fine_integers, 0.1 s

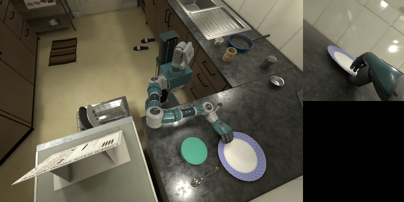R 608 51 882, 64 11 -76, 75 12 65, 14, tips 15 32 123, 21 62 125, 4 60 126, -12 60 122, -28 61 109. Base. Camera 603 -457 1729, -43 21 -88, 42 91 1
60796,5110,88159,16796,19780,7241,1375,1521,3223,12304,2119,6211,12510,438,5987,12553,-1223,6019,12190,-2795,6145,10933,0,0,0

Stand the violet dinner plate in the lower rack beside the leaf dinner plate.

61003,5176,88211,16815,19779,7209,1496,1528,2716,12418,2119,5811,12510,438,5487,12453,-1223,5419,12190,-2795,5545,10933,4,-1,1
